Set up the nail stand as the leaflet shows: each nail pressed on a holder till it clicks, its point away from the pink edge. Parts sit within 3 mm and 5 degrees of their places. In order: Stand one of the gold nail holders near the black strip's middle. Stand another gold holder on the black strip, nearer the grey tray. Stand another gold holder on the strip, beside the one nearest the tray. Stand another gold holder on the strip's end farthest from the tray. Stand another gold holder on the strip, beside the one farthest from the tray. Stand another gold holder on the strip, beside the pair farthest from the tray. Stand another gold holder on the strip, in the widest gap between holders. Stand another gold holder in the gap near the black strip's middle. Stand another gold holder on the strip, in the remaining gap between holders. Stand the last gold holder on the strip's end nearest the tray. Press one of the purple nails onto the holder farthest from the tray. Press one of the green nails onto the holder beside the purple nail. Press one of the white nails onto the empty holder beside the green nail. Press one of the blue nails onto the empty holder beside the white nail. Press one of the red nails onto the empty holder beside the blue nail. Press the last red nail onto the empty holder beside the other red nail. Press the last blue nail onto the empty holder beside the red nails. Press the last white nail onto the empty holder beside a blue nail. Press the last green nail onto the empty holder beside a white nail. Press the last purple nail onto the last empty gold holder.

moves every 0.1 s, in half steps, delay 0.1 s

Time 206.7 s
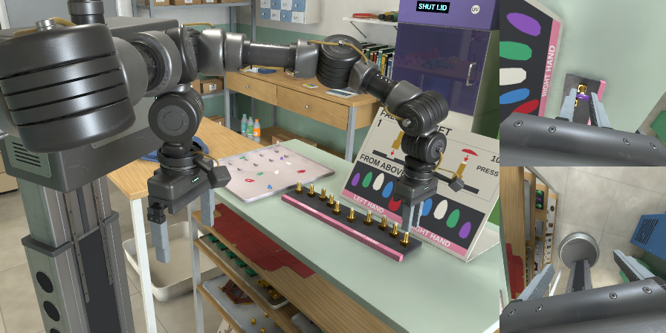C524 R476598408500600500452500412110e463520350 L599640487500600500423500436024e554546521

L498518502
L498516502
L498512500500502500500
L500508500
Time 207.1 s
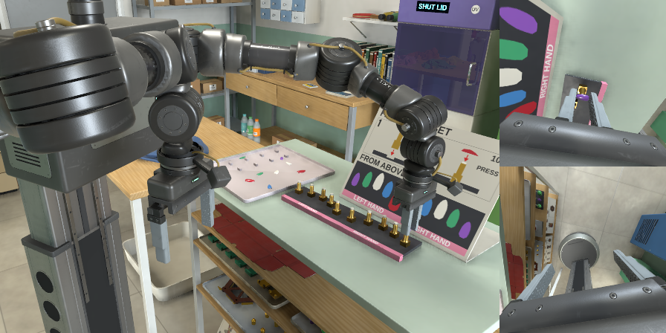C524 R476598408500600500452500412110e463520350 L598643487500600500423500436024e554548521

L500504500
L500500500
L502496500
L502492500
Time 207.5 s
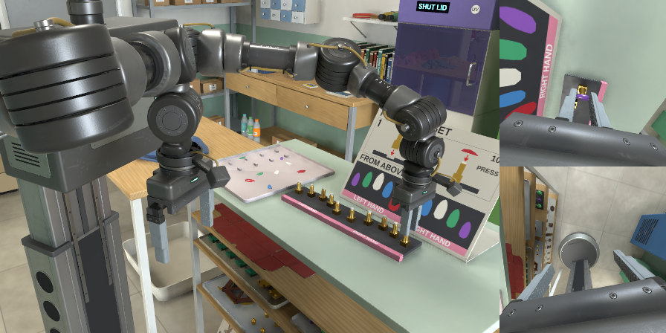C524 R476598408500600500452500412110e463520350 L598643487500600500423500437024e554548521

L500490500
hold
hold
hold
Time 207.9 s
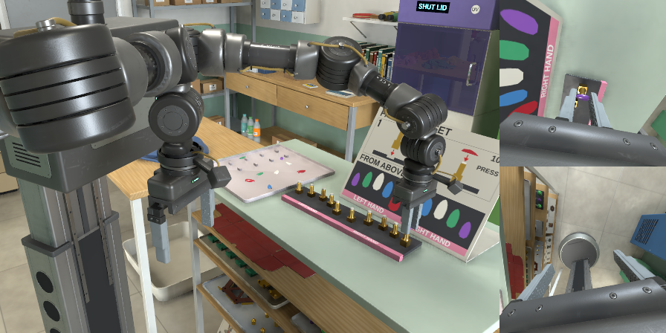C524 R476598408500600500452500412110e463520350 L598642487500600500423500437024e554547521

hold
L500506500
L500510500500500500515
L500508500500500500509
